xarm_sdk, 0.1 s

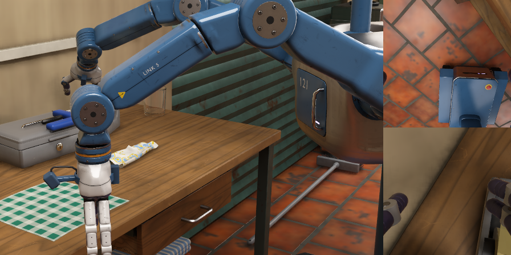R 630 -671 109, 5 -64 -77, -96 17 -20, 84, tips 0 -51 146, 12 50 147, -12 50 147. L 660 225 70, 0 0 -100, 0 -100 0, 126, tips 0 75 145, 12 -74 147, -12 -74 147. Camera 717 1200 567, -21 -93 -29, -98 22 1
right.set_servo_cartesian([629.7, -671.1, 109.0, -165.3, -37.2, -108.9])
right.set_gripper_position(567)
right.move_thumb(0.0, -51.1, 145.6)
right.move_index(11.5, 50.1, 146.9)
right.move_middle(-11.5, 50.0, 146.7)
left.set_servo_cartesian([660.0, 225.1, 69.9, -180.0, 0.0, 0.1])
left.set_gripper_position(850)
left.move_thumb(0.0, 75.2, 145.4)
left.move_index(11.5, -74.1, 146.5)
left.move_middle(-11.5, -74.1, 146.5)

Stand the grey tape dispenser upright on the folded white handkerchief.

right.set_servo_cartesian([629.5, -671.1, 108.8, -165.1, -37.1, -109.1])
right.set_gripper_position(570)
right.move_thumb(0.0, -51.4, 145.6)
right.move_index(11.5, 50.1, 146.8)
right.move_middle(-11.5, 51.0, 146.6)
left.set_servo_cartesian([660.2, 225.3, 70.1, -180.0, -0.1, 0.0])
